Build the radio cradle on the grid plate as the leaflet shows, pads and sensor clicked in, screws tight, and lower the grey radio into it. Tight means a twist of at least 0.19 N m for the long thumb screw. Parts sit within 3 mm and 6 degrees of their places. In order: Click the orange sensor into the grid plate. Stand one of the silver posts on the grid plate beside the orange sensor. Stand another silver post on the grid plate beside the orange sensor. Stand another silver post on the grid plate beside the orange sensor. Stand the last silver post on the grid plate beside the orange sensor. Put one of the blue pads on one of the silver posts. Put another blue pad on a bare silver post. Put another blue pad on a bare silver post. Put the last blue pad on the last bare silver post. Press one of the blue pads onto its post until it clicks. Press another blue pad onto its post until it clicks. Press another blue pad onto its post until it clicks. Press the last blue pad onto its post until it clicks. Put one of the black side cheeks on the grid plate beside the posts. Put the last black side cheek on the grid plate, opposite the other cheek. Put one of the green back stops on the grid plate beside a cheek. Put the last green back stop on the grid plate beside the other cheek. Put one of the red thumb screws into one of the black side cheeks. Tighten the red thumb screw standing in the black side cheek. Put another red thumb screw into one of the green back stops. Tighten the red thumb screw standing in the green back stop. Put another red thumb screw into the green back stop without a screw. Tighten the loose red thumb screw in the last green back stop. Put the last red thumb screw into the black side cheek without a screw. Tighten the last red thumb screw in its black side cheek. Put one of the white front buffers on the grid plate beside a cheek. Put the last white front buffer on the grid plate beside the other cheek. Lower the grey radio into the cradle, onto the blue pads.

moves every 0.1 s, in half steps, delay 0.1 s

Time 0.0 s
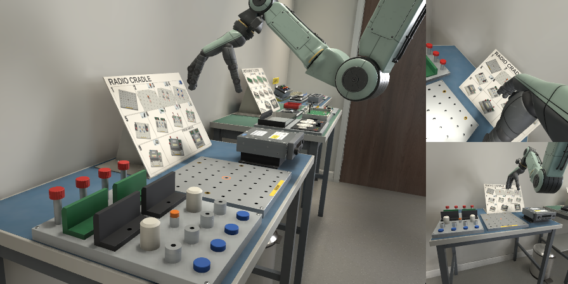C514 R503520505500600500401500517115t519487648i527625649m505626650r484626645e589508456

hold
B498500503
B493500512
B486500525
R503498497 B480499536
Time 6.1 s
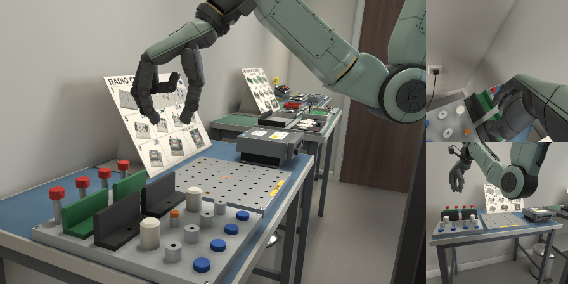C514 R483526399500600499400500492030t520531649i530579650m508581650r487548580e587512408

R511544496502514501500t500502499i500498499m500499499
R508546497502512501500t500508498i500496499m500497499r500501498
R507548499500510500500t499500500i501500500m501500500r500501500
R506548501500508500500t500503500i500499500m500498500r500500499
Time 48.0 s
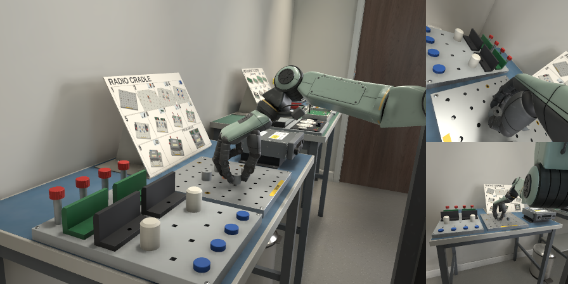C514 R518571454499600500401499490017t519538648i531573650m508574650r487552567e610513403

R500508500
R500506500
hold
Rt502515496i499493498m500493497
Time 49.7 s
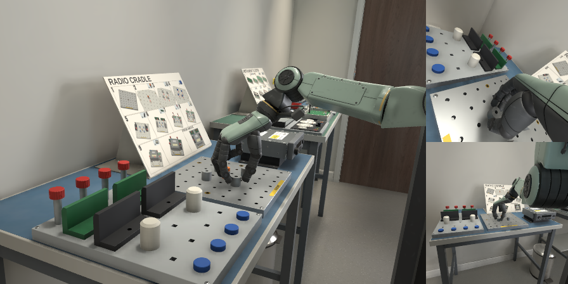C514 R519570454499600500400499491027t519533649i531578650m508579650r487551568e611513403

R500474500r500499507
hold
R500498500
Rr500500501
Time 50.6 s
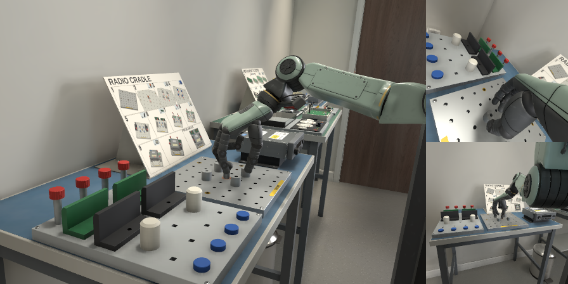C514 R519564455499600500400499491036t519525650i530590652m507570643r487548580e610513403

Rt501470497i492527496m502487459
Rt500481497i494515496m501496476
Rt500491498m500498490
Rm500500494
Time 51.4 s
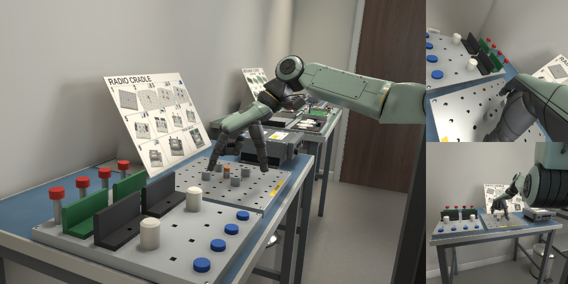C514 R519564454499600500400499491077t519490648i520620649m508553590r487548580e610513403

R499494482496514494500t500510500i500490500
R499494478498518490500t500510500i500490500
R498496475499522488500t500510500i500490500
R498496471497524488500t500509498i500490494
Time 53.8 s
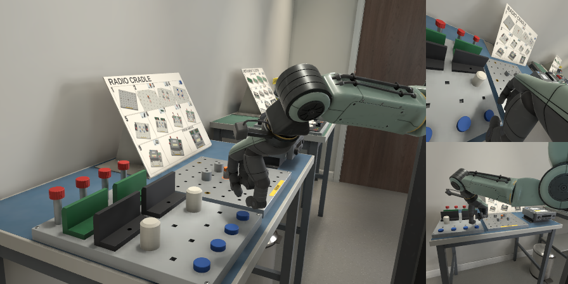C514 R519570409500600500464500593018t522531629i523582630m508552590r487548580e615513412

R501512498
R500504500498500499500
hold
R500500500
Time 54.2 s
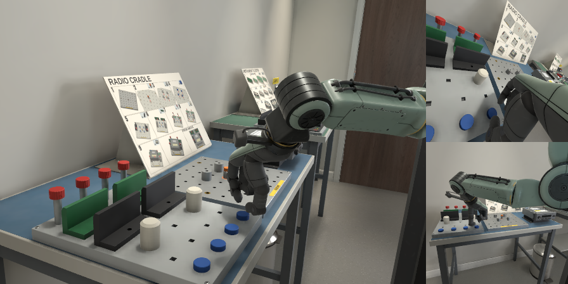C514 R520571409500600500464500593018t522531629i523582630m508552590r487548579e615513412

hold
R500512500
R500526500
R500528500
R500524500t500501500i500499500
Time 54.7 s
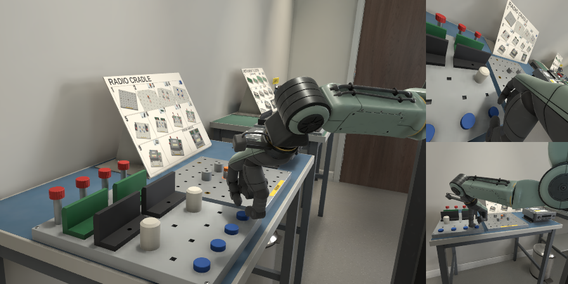C514 R520575409500600500464500593018t522531629i523582630m508552590r487548579e615513412

R500514500500502500500t500505500i500496500
R502506501i500495500
Ri501495501
Ri501496501
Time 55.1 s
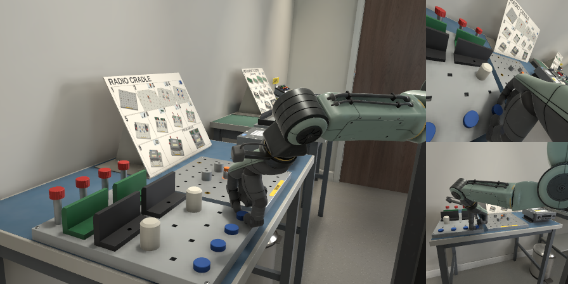C514 R520577409500600500465500594013t522534629i523579630m508552590r487548579e615513411

Rt500498499i500499500
Rt500500499i500498499m500500498r500500498
Rt500502498i500497498m500499496r500500496
Rt500502499
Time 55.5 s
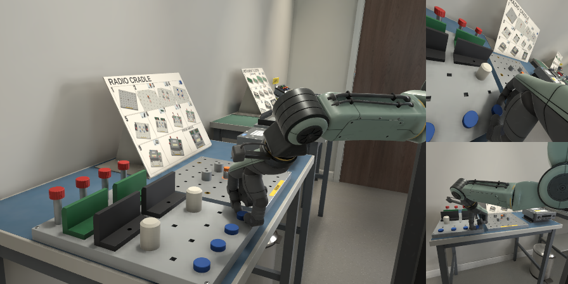C514 R520577409500600500465500594012t522534628i523577630m508552589r487548578e615513411

Ri500499499m500500496r500500496
Rt500502500i500497500m500500496r500500497
Rm500500496r500500497
Rm500500496r500501497
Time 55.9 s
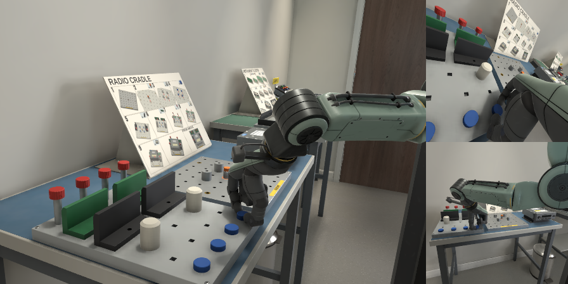C514 R520578409500600500465500594010t522535628i524576630m508552584r487548574e615513411

R500500500t501503499i501496499m500500496r500501497
R500494500m500501497
R500484500t500504499m500501498r500501498
R499474506500498500500i501496499m500501498
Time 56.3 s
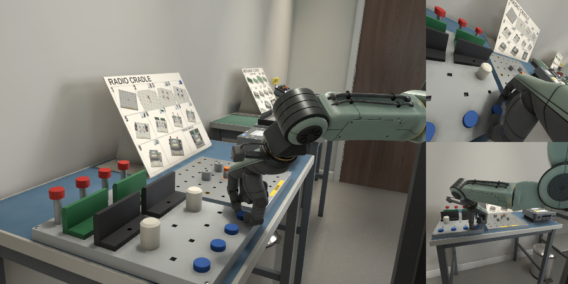C514 R520576409500600500465500594010t523535628i524576630m508553579r487549570e615513412

R497468516
R493466541500496500500m500501499r500501499
R490466566500492500500m500501499
R489472583500492500500i500496498r500501499
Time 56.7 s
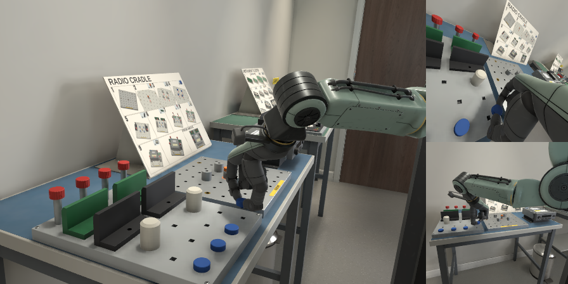C514 R519570413500600499463501593010t522535629i524575631m508553577r487551569e617513411

R487482591500492500500t501504498
R487488595502490501500
R487490597502490501500
R487492597502490501500
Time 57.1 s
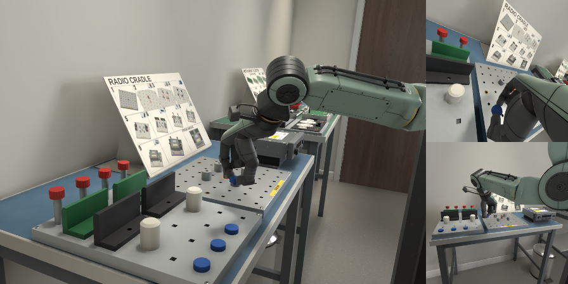C514 R516566433501600498456502590010t522535628i524575630m508554576r487552568e619512408

R484494598502490501500
R485498601502490501500
R485500605500490500500
R484502607500490500500
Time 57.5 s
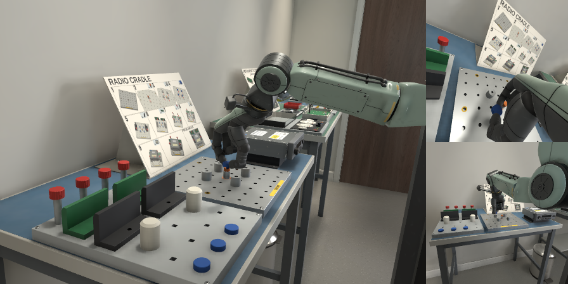C514 R513564455501600498449503586010t523536628i524575630m508554576r487552568e613513406

R484502603502490501500
R487504586502492501500
R492508562502494501500
R494518537
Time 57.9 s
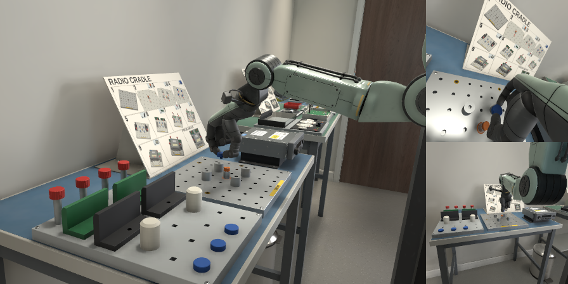C514 R510565476502600497443504582010t523536628i524575630m508554576r487552568e602513410

R496518518502498501500
R499510506
hold
hold
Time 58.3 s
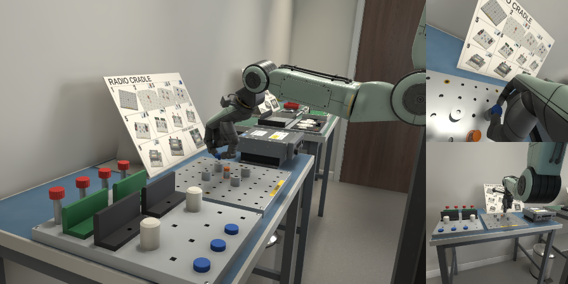C514 R509568482502600497441503581010t523536628i524576630m508554576r487552568e600513412

hold
R499506502
R499512502
R498512499
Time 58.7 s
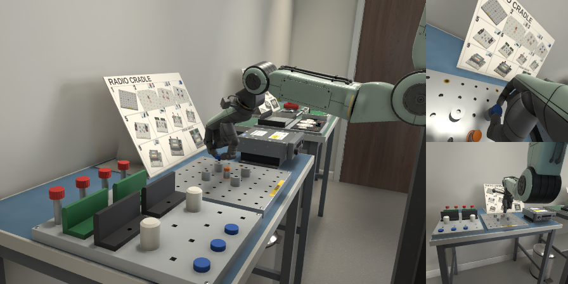C514 R509569482502600497441503581010t523536628i524576630m508554576r487552568e600513412

R498510499
R500508500
R502508501
hold
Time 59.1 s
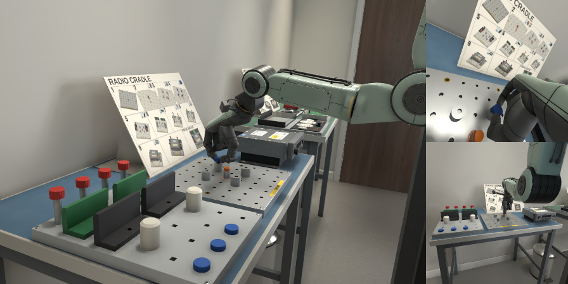C514 R508571482501600498441503581010t523536628i524576630m508554576r487552568e599513412

hold
hold
hold
Rt500503499i501496499
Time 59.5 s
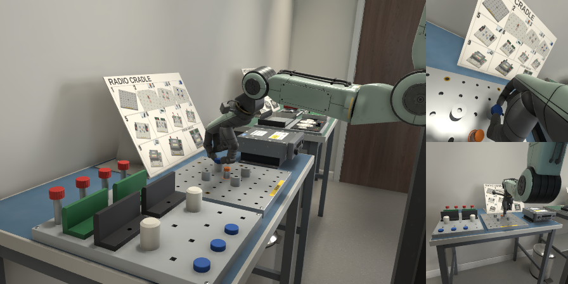C514 R509572482501600498441503581010t523536628i524576630m508554576r487552568e600513412

R500502500500502500500t500501500i500499500
Rt500499500i500501500
hold
Rt500499500i500501500
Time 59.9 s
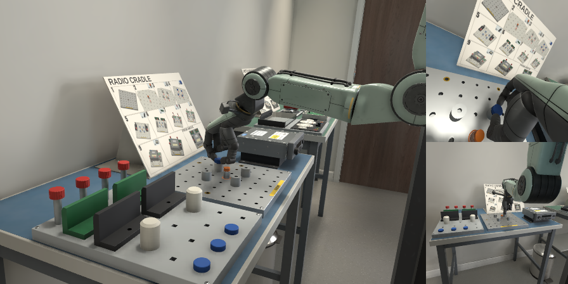C514 R509572482501600498442503582012t523535629i524577631m508554576r487552568e600513412

R500500500t500499500i500501500
Rt500499500
R501492494t500496501i499503500
R500480485t500495500i499504500
R501478463500498500500t500497500m500499504r500499503
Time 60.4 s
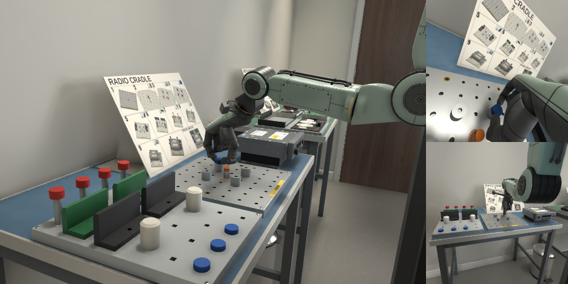C514 R509571481501600498442503582017t523531629i523580631m508554576r487552568e600513411

R502484437500496500500m500500507r500498507
R504492414500494500500t500501500m500500507r500498507
R507498393500494500500m500499505
R505498383502492501500m500499505r500499504
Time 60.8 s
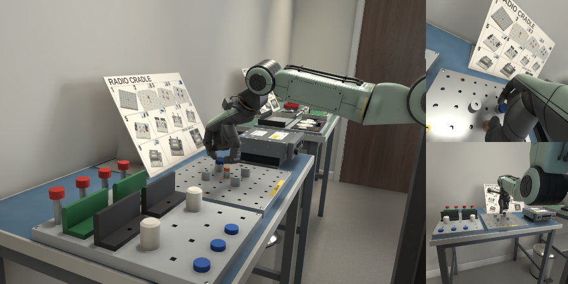C514 R509568468501600498440502580019t523530629i523582631m508554583r487549574e606513408

R505498382500492500500m500499504
R506500386498492499500m500500503r500500503
R504502390497494501500m500500502r500500502
R503502392497494501500
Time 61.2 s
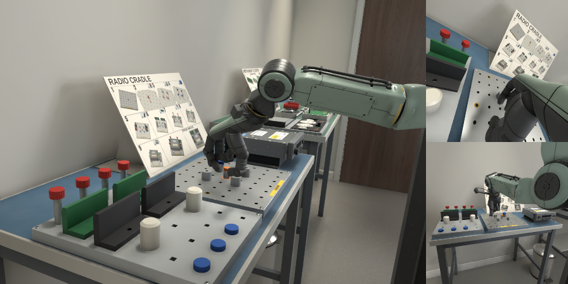C514 R511567440501600500435501576018t523530629i523582631m508552588r487549579e619512406

R505502392498492499500
R503502392497492501500
R503504392497494501500
R503504396498494499500
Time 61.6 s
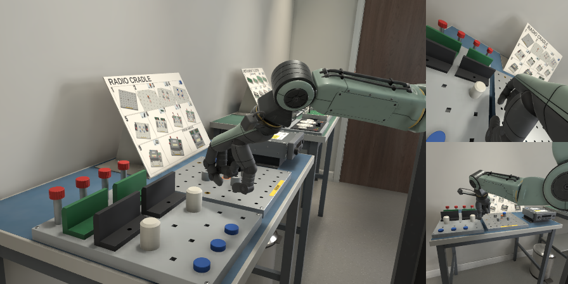C514 R512567419500600500432500573018t523530629i523582631m508552589r487548579e621512410

R503504407498494499500
R502508422498494499500
R500514447
R501520470
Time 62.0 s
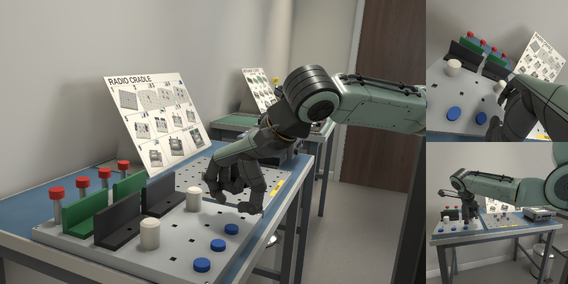C514 R513568399500600501429499571018t523530629i523582631m508552589r487548579e617512413

R499516487498498499500
hold
hold
R500514500
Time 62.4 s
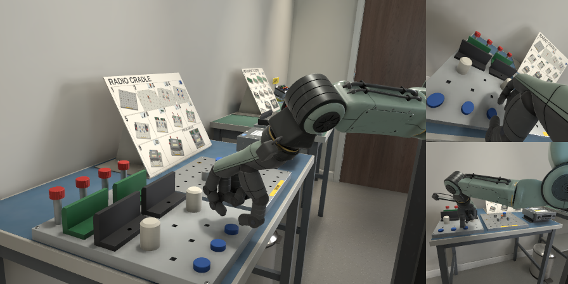C514 R513571395500600501428499570018t523530629i523582631m508552589r487548579e616513413

R500528500
R500530500
R500524500t499502500i500498500
R500512500t500505500i501495500
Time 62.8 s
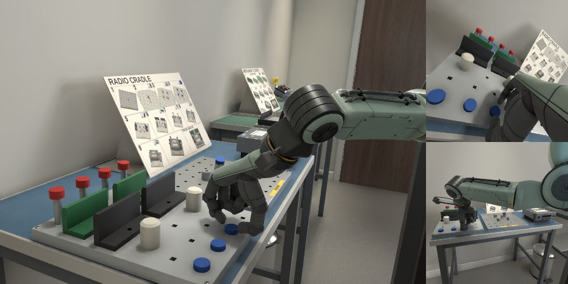C514 R513576395500600501428500570018t523530629i523582631m508552589r487548579e615513413

Ri501495500
Ri500495500
Ri500495500
Rt500498499i500499499
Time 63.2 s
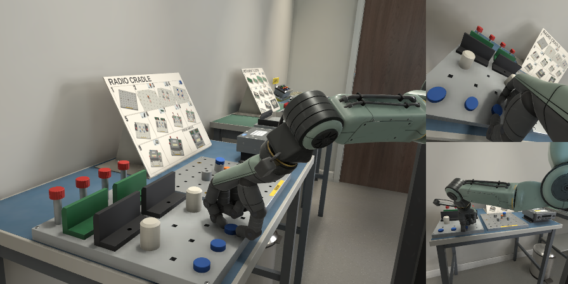C514 R513577395500600500428500570011t522535629i523577630m508552589r487548579e615513413

R500502500498502499500t500501499i500498499m500500497r500500497
Rt500502498m500500496r500500496
R500500500500498500500t500504499i500496499m500500496
Ri501496499m500500496r500500497
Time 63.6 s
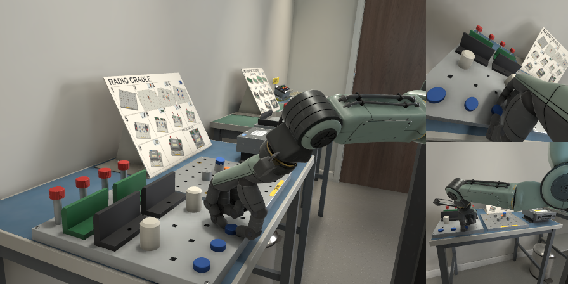C514 R513578395500600500429500570011t522534628i524576630m508552586r487549577e615513413

Rm500500496r500500497
Rt500504499i501496499m500500496r500500497
Rm500500496r500501497
R500498500m500500496r500501497
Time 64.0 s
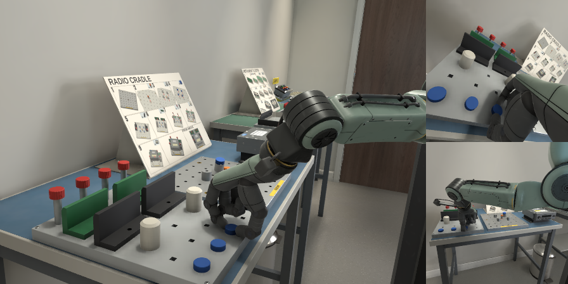C514 R513578395500600500428500570010t522535628i524575630m508553581r487549573e616513413

R500492500
R500482500m500501497r500501497
R502472510501500498500
R504464526500500496500
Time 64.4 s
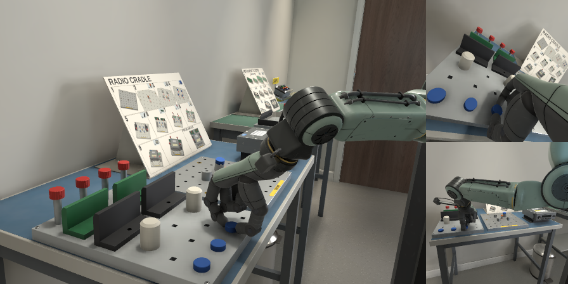C514 R513576395500600500428500570010t522536628i524575630m508553577r487550570e616513413

R508464554500500491500r500502499
R512468580499500487500
R515478593498502486500
R514484594496502489500
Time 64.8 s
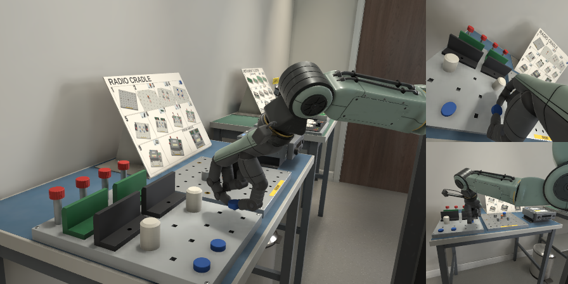C514 R515567409508600499428507570010t522536628i524575630m508554576r487552567e619512411

R515488593497500492500
R516492591498500495500
R516496591497500497500
R516496591498500499500
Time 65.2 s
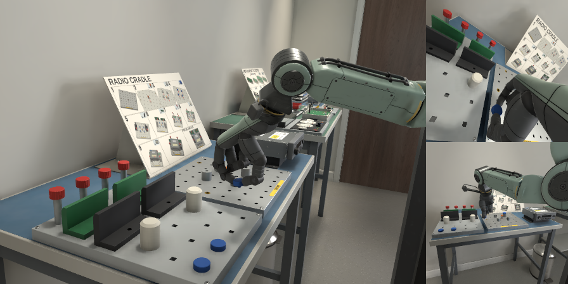C514 R518565427513599495429513569010t522536628i524575630m508554576r487552567e621512407

R518498592499502502500
R518500592500502504500
R517500593503500508500
R518500596505500509500
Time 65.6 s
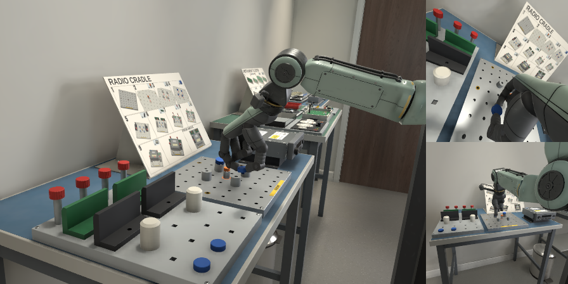C514 R522565447512599492429514569010t522536628i524575630m508554576r487552567e619512402

R519504594507500510500
R517506584508500510500
R514510566507502510500
R510516542506502507500
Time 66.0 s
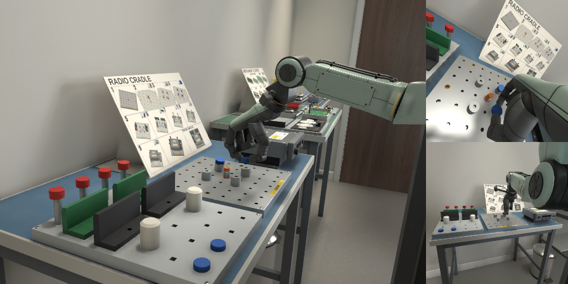C514 R526565467505600495428507569010t522536628i524575630m508554576r487552567e616512400

R505520522
R500512509
R499504502
hold
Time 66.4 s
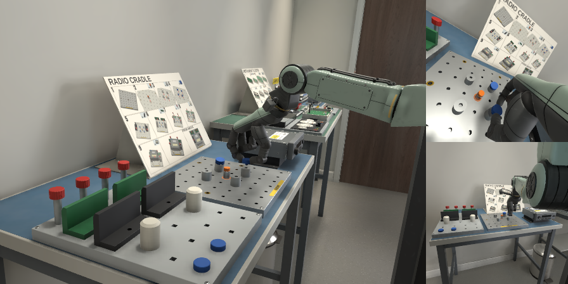C514 R527568474502600497429503570010t522536628i524576631m508554576r487552567e614513400

R501500498502500501500
hold
R500500500
R500502500
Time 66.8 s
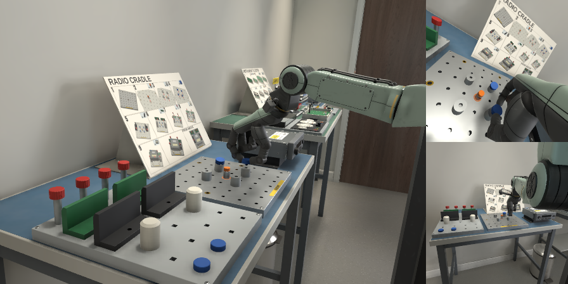C514 R527568473502600498429502570010t522536628i524576631m508554576r487552567e615512399

R500508500
R500510500
R500510500
R500510500
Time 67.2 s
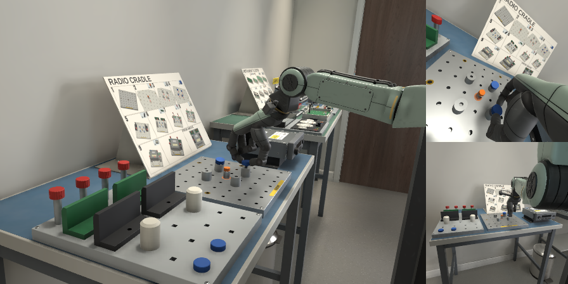C514 R527570474502600498429503570010t522536628i524576631m508554576r487552567e615512399

R500510500
R500508500
hold
hold
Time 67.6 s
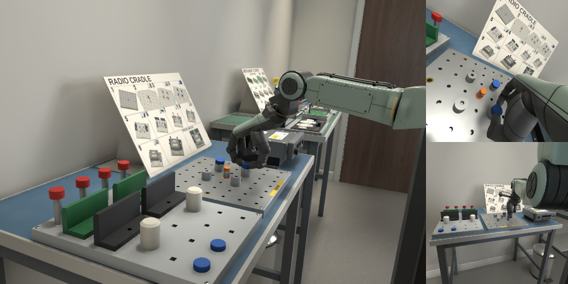C514 R527572474502600498429502570010t522536628i524576630m508554576r487552567e615512399

Rt500502500i500497499
Rt500501500i500499500
Rt500499500i500501500
hold
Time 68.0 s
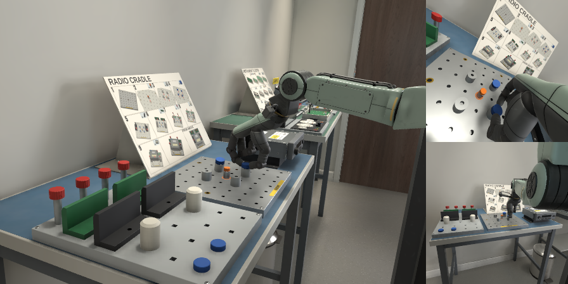C514 R527572474502600498429502570011t522535629i524576631m508554576r487552567e615512399

Rt500499500i500501500
Rt500498500i500501500
Rt500495501i500504500
R499496497t500497500i500503500
R497484488499498497500t500497500i499504500m500499504r500498503
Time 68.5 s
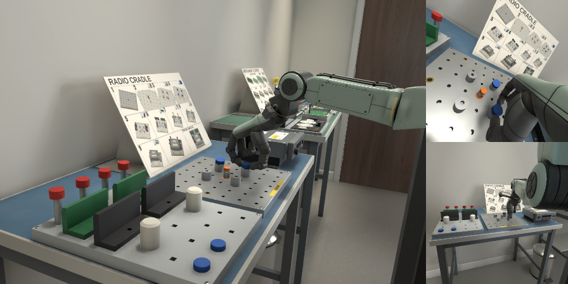C514 R527572473502600498429503570017t522531629i524580631m508554576r487552567e615512399

R492476470497496497500t500500499m500498508r500497507
R484482442494490493500m500498509r500497508
R478490418493486490500m500500508r500499507
R474494398495484491500m500501505r500499505
